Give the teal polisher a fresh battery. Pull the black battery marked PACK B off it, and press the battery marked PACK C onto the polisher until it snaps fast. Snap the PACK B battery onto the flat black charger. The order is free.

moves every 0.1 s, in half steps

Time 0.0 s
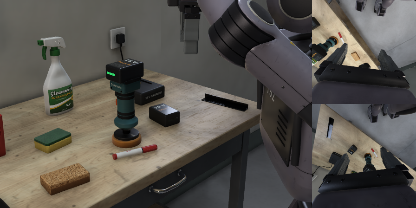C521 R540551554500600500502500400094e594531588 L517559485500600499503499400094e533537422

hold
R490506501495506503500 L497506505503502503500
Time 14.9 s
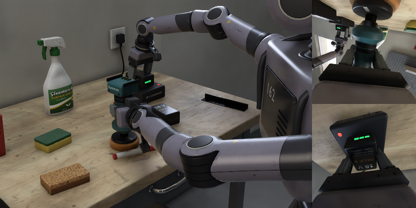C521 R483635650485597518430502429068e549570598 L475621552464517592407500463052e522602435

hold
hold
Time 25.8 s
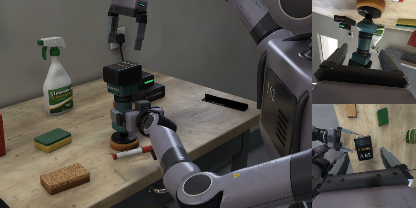C521 R476574549484598486429498570094e551535580 L483616532463517591407500463094e520610410

R504458501 L517488461
R500482502
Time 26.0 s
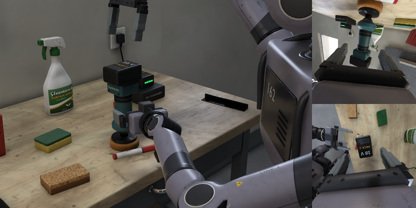C521 R476568549484598486429498570094e551534578 L484614527464517592407500463094e521610405

R499496502 L501500498
hold
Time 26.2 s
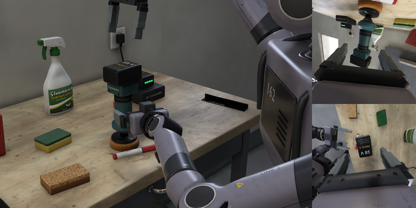C521 R476568549484598486429498570094e551533578 L485614526464517592407500463094e521610405

hold
hold
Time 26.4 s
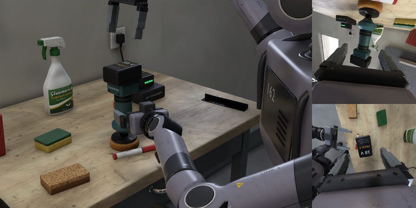C521 R476568549484598486429498570094e551533578 L485614526464517592407500463094e521610405

hold
hold
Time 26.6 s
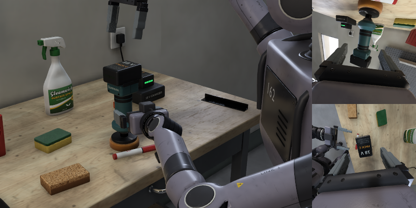C521 R476568549484598486429498570094e551533578 L485614526464517592407500463094e521610405

hold
hold
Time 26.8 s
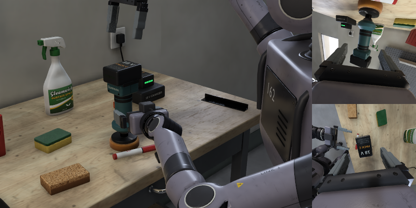C521 R476568549484598486429498570094e551533578 L485614526464517592407500463094e521610405

hold
hold
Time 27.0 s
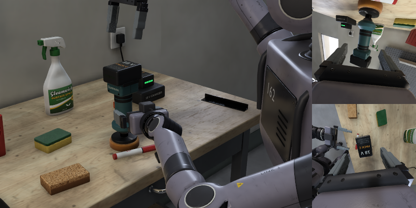C521 R476568549484598486429498570094e551533578 L485614526464517592407500463094e521610405

done
